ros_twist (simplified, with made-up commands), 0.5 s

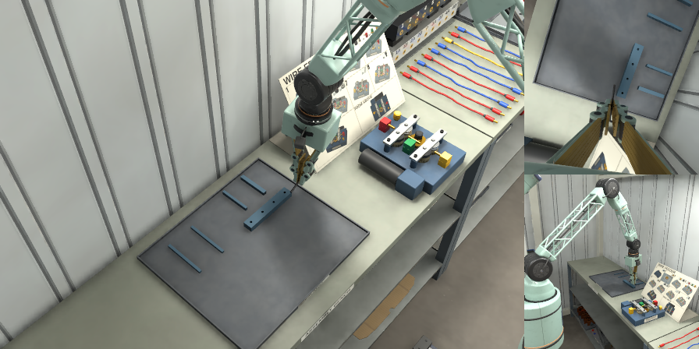R 796 111 868, 9 4 -100, 97 21 9, 4. Base. Camera 122 929 2099, 46 -46 -76, -73 -69 -3

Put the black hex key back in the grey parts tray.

twist: {linear: {x: 0.161, y: 0.178, z: -0.048}, angular: {x: 0.12, y: -0.66, z: -0.32}}
gripper: {position: 0.000}
cmd_vel: {linear: {x: 0.000, y: 0.000}, angular: {z: 0.000}}
